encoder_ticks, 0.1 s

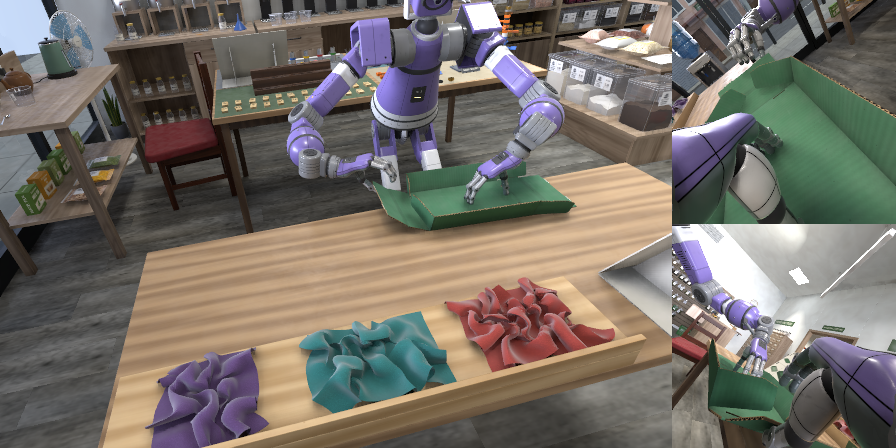R joints 46 53 -16 80 139 -67 -90, 507 -253 78, 27 67 -69, 26 64 72, 52, tips 15 12 124, 21 79 125, 4 79 125, -12 80 122. L joints 86 26 -57 74 87 -73 -56, 557 42 16, 1 -2 -100, 0 100 -2, 96, tips 15 12 123, 21 -106 124, 4 -106 125, -13 -107 122. Torso joints 381. Base. Camera 1519 -514 658, -82 9 -57, 16 98 -7
2571,2654,1871,2959,3625,1286,1026,52,15,12,124,21,79,125,4,79,125,-12,80,122,3029,2339,1405,2886,3034,1217,1407,96,15,12,123,21,-106,124,4,-106,125,-13,-107,122,381,0,0,2048

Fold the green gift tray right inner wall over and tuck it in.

2654,2648,1827,2950,3589,1260,1079,49,15,15,124,21,79,125,4,78,125,-12,80,122,3032,2334,1394,2876,3022,1211,1411,89,15,12,123,21,-106,124,4,-97,127,-13,-107,122,381,0,0,2048
